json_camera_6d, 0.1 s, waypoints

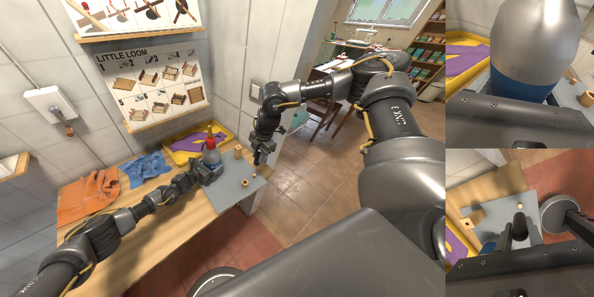R 160 40 672, 0 71 71, 52 60 -60, 29. L -47 71 786, 64 -41 65, 76 46 -46, 92. Base. Head -22 45. Camera 668, 0 -71 -70
{"right": {"position": [0.160, 0.040, 0.672], "rotation": [0.852, -0.369, 0.372, 0.524, 0.601, -0.604], "gripper": 0.029}, "left": {"position": [-0.047, 0.071, 0.786], "rotation": [0.108, -0.790, -0.603, 0.758, 0.458, -0.464], "gripper": 0.092}, "base": [0.000, 0.000, 0.000], "head": [-0.379, 0.781]}

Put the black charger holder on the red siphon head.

{"right": {"position": [0.151, 0.002, 0.633], "rotation": [0.854, -0.365, 0.371, 0.520, 0.599, -0.608], "gripper": 0.024}, "left": {"position": [-0.048, 0.071, 0.789], "rotation": [0.119, -0.791, -0.601, 0.753, 0.466, -0.464], "gripper": 0.080}, "base": [0.000, 0.000, -0.001], "head": [-0.381, 0.780]}
